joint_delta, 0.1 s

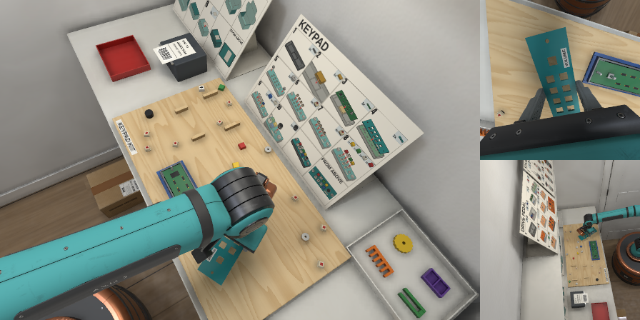R joints 5 0 102 0 78 -31, 658 -52 88, 0 -1 -100, -44 90 -1, 59. Camera 549 -165 721, 31 37 -87, 84 -54 7

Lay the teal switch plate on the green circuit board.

R445487513505503304490
